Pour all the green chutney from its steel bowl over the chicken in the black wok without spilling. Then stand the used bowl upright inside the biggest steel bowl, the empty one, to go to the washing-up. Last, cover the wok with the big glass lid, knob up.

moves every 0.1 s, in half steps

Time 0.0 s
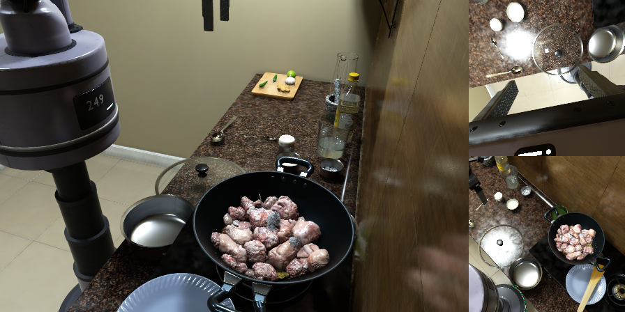C533 R485566510501600499468499405110e421455489

hold
R500502500
R500508500e500508500
R500518500e500518500
R500526500e500528500
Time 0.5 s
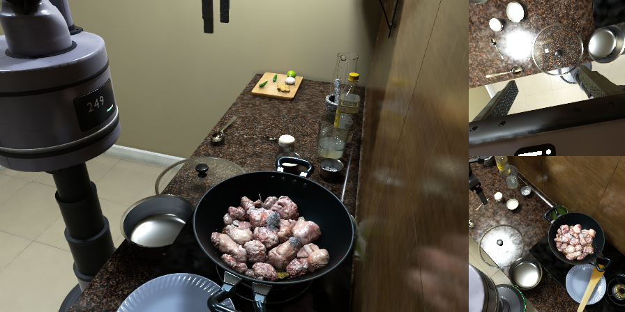C533 R485568510501600499468499405110e421456489

R500534500e498536499
R500542500e500542500
R500548500e502544501
R500552500e504544502
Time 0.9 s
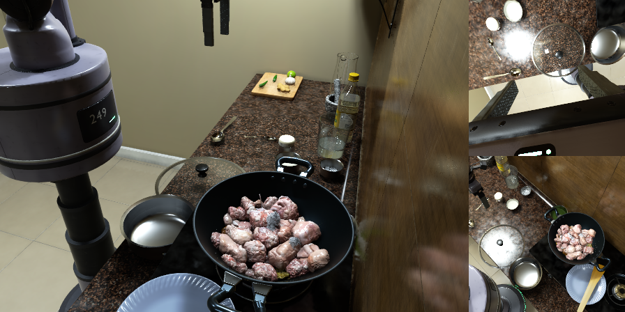C533 R485577510501600499468499405110e421465489

R500548500e504544502
R500542500e500542500
R500540500e498540499
R500540500e500540500
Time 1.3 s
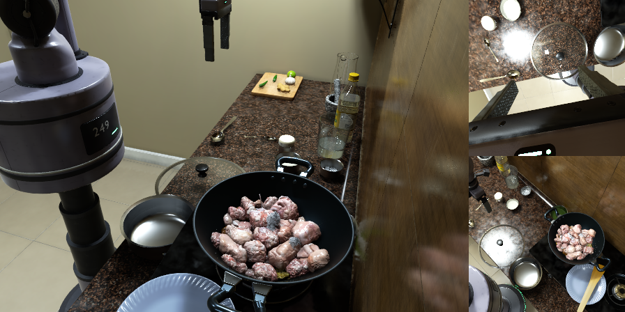C533 R485587510501600499468499405110e422475489

R500538500e500540500
R500540500e500540500
R500540500e500540500
R500542500e500540500
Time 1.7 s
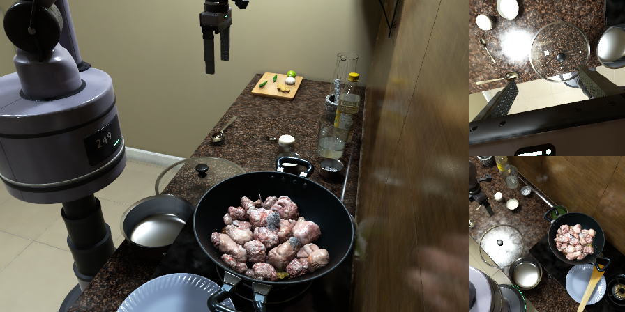C533 R485596511501600499468499405110e422483489

R500540500e500540500
R500538500e498540499
R500540500e500542500
R500542500e500542500
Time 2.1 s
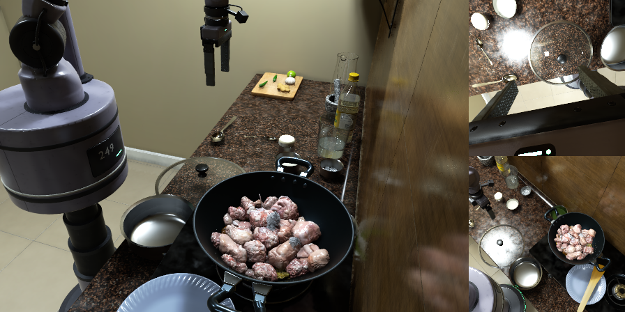C533 R485605510501600499468499405110e422492489

R500542500e500542500
R500542500e500542500
R500542500e500542500
R500542500e500542500
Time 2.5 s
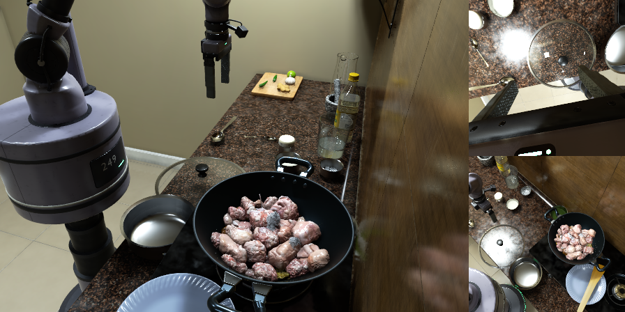C533 R485615511501600499468499405110e422502489

R500540500e498540499
R500542500e500540500
R500540500e500540500
R500540500e500540500
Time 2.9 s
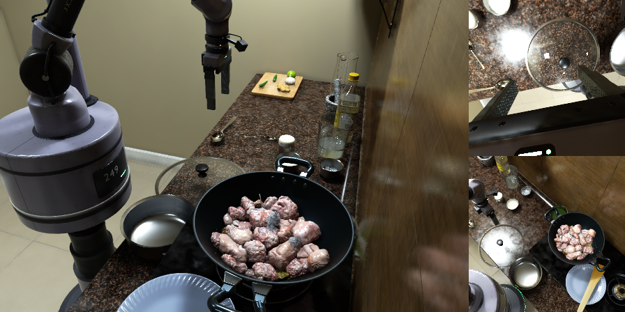C533 R485624511501600499468499405110e422511489

R500538500e498540499
R500540500e498540499
R500538500e498540499
R500534500e496538498
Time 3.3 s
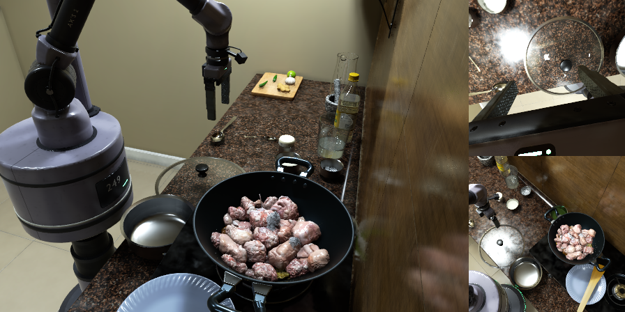C533 R485632511501600499468499405110e422520489

R500526500e495534497
R500516500
R500508500
hold
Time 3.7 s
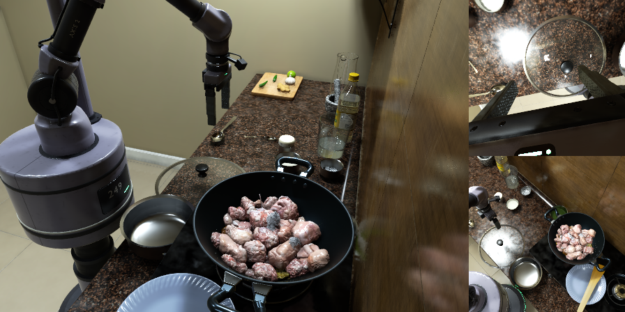C533 R485636510501600499468499405110e421524489

hold
hold
R510504494499500497500
R522510484496500494500
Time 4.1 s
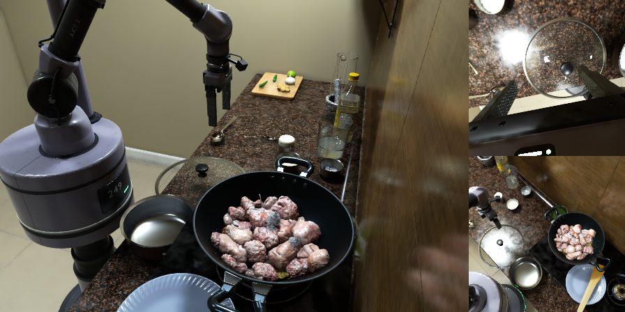C533 R487637510502600498468499405110e422524489

R542516470492502489500
R559520458489502486500
R572526451487500482500
R580530444484500478487
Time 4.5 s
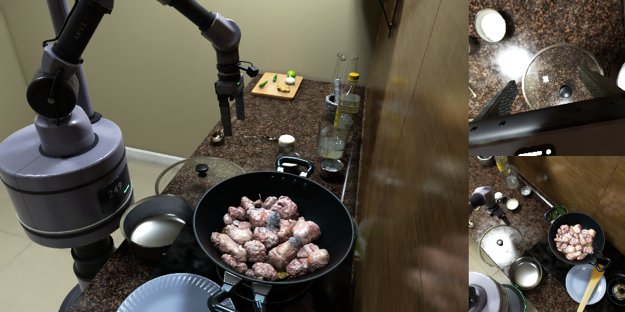C533 R500642500513599490467495406110e427528488

R587532439484500478500
R588534437484500478471
R588534437485500477500
R589530440483500476460
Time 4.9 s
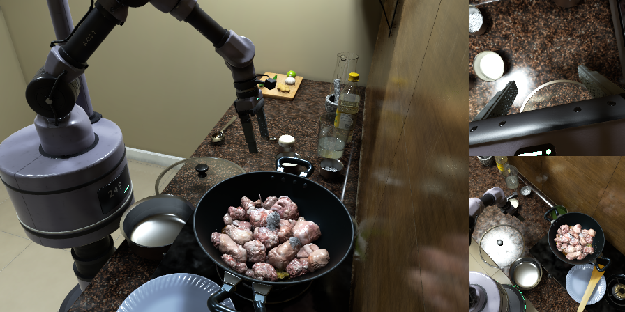C533 R520649487527594480466490407110e437535487

R588530442482500478460
R589532440484498478460
R589534440486498479460
R589536440486498479462
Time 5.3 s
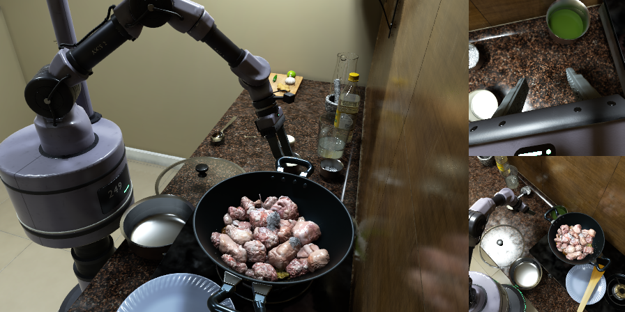C533 R539656474539587471465485408062e448546485

R587538439486498479500
R584536440486498479500
R585536442488498480500
R586538445487496482500
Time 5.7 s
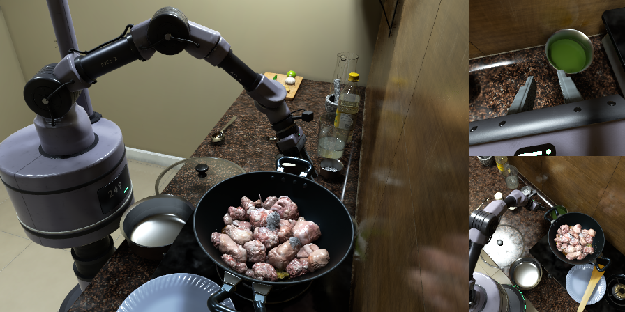C533 R557665461550579464464481409041e457561481

R576538447489496486500
R565532452493498487500
R547524465494498490500
R531516480
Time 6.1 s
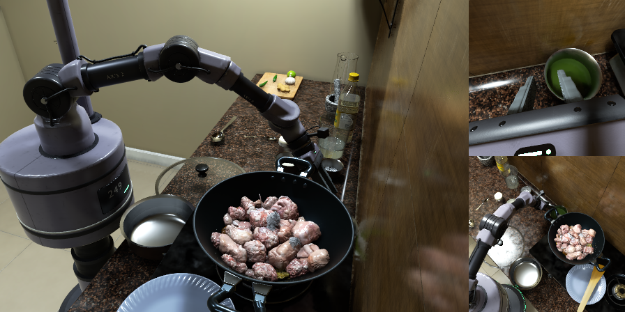C533 R569672453555574461464479409041e463577477

R516508490
R506502496
hold
hold
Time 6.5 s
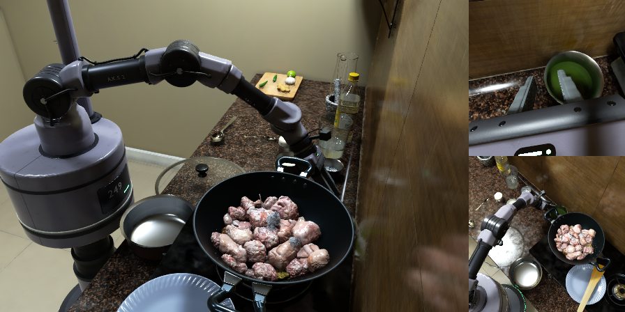C533 R571672452555573461464479409041e464580477

R504508497
R508518493
R512532490
R513540488
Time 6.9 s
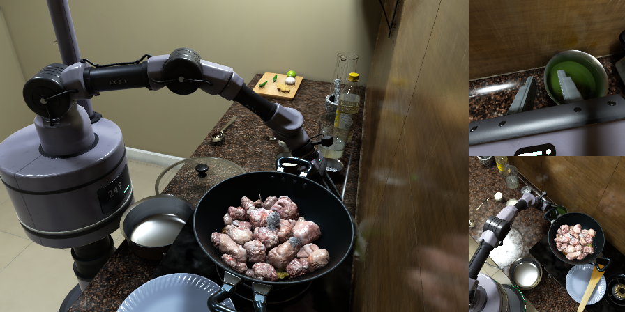C533 R573677450555573461464479409041e465585476

R513540488
R511534492
R507526495
R505518496
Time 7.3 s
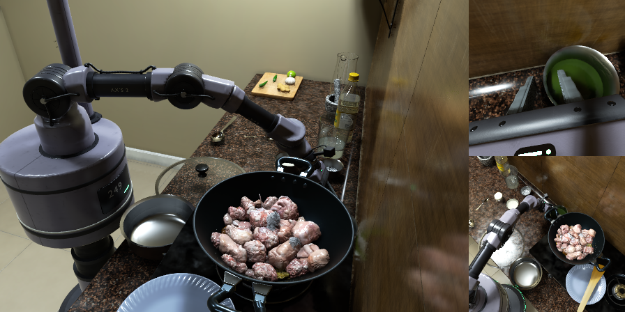C533 R575684449555573461464479409041e466595475

R504510497
hold
hold
R500498500498502499460
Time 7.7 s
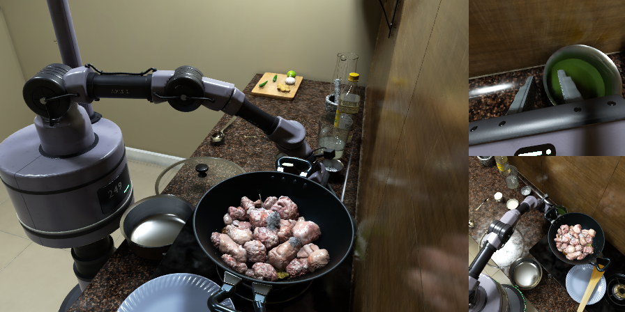C533 R575685449556573460464479409041e466597475

hold
R500500500500500500500
R500500500
hold
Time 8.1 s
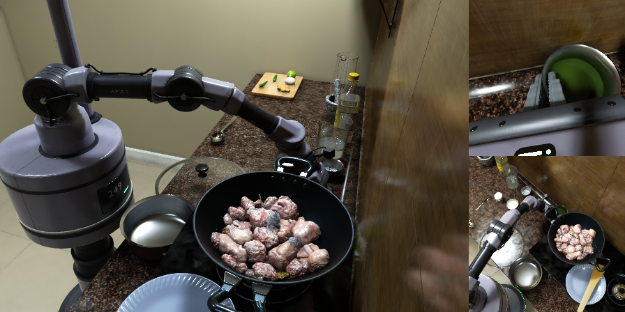C533 R574684449555573460463478410009e466597475

hold
hold
hold
R504494505
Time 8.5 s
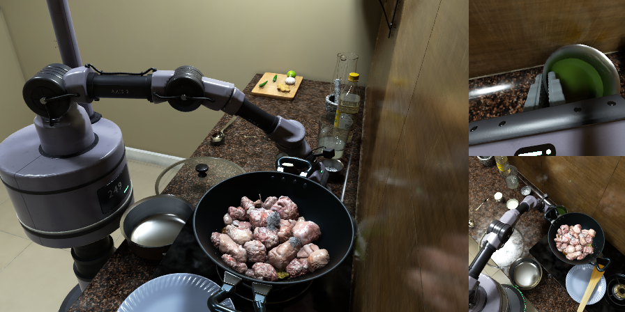C533 R574684449555573459462478410009e466597476

R504482511
R504464518
R503448524
R503430533
